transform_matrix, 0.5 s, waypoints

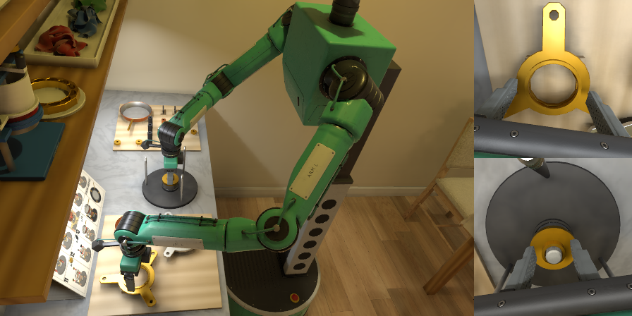R 537 3 66, 0 0 -100, -1 -100 0, 46. L 640 397 60, 0 0 -100, -18 -98 0, 92. Base. Camera 562 965 1015, -21 -73 -65, -98 15 14
right matrix: 1.000 -0.006 0.000 0.537 -0.006 -1.000 -0.001 0.003 0.000 0.001 -1.000 0.066; gripper: 0.046
left matrix: 0.984 -0.177 0.002 0.640 -0.177 -0.984 -0.002 0.397 0.003 0.002 -1.000 0.060; gripper: 0.092
base: 0.000 0.000 0.000

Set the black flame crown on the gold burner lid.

right matrix: 1.000 -0.006 0.001 0.536 -0.006 -1.000 -0.001 -0.003 0.001 0.001 -1.000 0.115
left matrix: 0.984 -0.177 0.003 0.640 -0.177 -0.984 -0.001 0.397 0.003 0.001 -1.000 0.061
